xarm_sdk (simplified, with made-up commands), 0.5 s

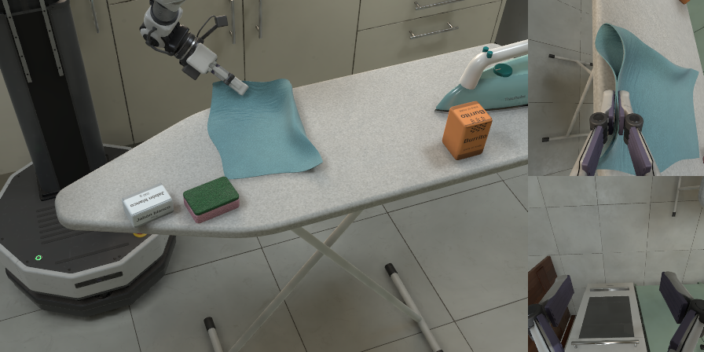R 680 -248 1124, 0 0 -100, 0 100 0, 96. L 392 418 914, 45 67 -60, 84 -9 53, 3. Camera 1565 68 1917, -65 22 -73, 33 94 0
right.set_servo_cartesian([679.7, -247.9, 1123.9, -180.0, -0.1, 180.0])
right.set_gripper_position(850)
left.set_servo_cartesian([392.5, 417.7, 913.5, 138.1, -36.9, 112.5])
left.set_gripper_position(25)

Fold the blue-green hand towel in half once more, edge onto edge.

right.set_servo_cartesian([679.6, -247.5, 1124.0, -180.0, -0.1, 180.0])
left.set_servo_cartesian([397.6, 419.2, 924.3, 145.0, -40.0, 108.7])
left.set_gripper_position(2)
